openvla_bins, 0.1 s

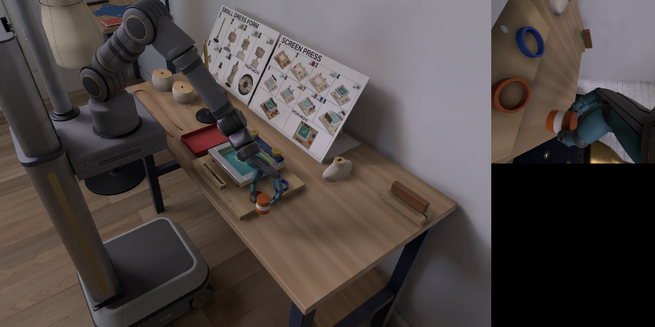R 49 94 944, -12 99 4, 98 12 -16, 31, tips 12 16 104, 17 60 106, 4 60 105. Base. Camera 762, 0 -77 -64

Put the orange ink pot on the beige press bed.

126 125 139 128 128 128 51 128 128 128 128 128 128 128 128 128 128 128 128
